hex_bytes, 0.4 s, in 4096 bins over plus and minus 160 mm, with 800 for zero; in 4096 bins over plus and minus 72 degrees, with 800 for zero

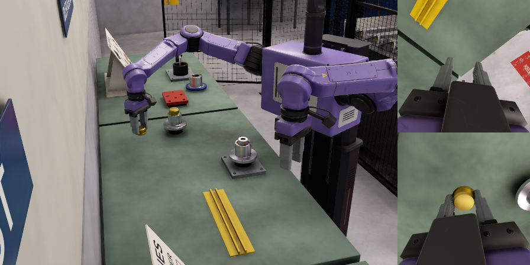R -253 689 1458, 0 100 -1, 53 1 84, 41. L 219 554 946, 0 100 0, 67 0 74, 42. Base. Camera 766, -2 44 90, 100 4 0

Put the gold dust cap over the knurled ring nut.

52680D673800800800AC68008008008008008008E5800800800
